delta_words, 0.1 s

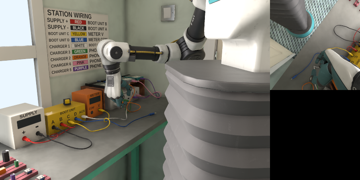R -30 249 890, 47 65 60, -33 76 -56, 12, tips 17 28 106, 17 66 108, 7 43 74, -10 40 66, -22 40 59. Base. Camera 361, 0 23 97, 100 0 0

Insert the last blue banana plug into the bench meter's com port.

R right 12 down 3 away 10 tipnear 6 ccw 14 tipright 6 open 1t500499501m500500500r500500499l500500499 B500500500
